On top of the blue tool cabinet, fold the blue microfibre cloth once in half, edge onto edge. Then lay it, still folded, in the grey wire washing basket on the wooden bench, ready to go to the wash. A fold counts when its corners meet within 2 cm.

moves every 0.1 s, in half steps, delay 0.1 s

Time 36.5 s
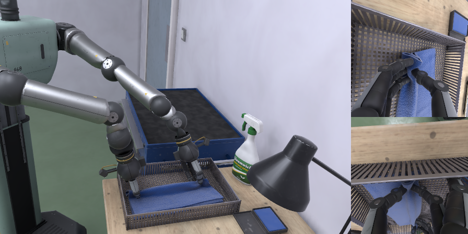C525 R482673467525596510471498596006t500486644i523582643m500509647r477589640e393580454 L537671490542587475528461412008t500514644i523499646m500488647r477496646e445591553

Rt500499500i500508495m500499498r500504497 Lt500501499i500493501m500499499r500494500
R498498502t500493500i500514492m500509499r500510492 Lt500508500i500483501m500493500r500485501
Rt500490501i500514491m500513500r500508494 Lt500511501i500480501m500490500r500482501
Rt500490500i500513491m500513500r500508494 Lt500510501i500484500m500491500
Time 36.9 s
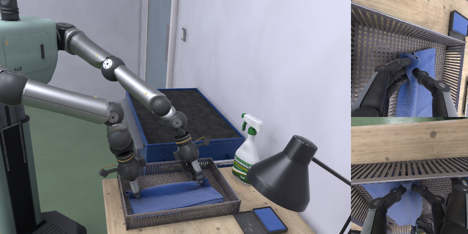C525 R482674467525596510471498596014t500482644i523593637m500514646r477593637e393580454 L537671490542587475528461412015t500517644i523490646m500484647r477488646e445591553

Rt500494500i500505495m500507500 Lr500490500
Rr500504497 Lt500503500m500498500r500492500
Rt500499500i500504496r500504496 Lr500493501
R496492502t500497500i500504497m500503500r500504496 L491494513500498500500t500502500i500497500m500498500r500492501
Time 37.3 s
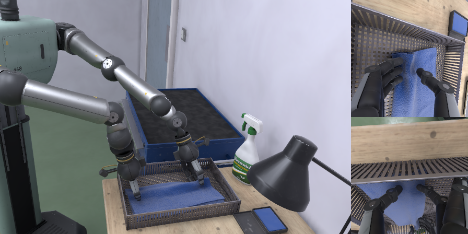C525 R482674467525596510471498596030t500475645i523597634m500523646r477599632e393580454 L537671490542587475528461412030t500525645i523478646m500477647r477478645e445591553

R496478502t500493500m500507500 L484480517t500505500i500494500m500495500r500488501
R496460500 L476462518t500507500i500493500m500493500r500486501
R496444500i500504496 L468440521500502500500r500489500
R490434501500500502500 L461430526502502504500r500499500
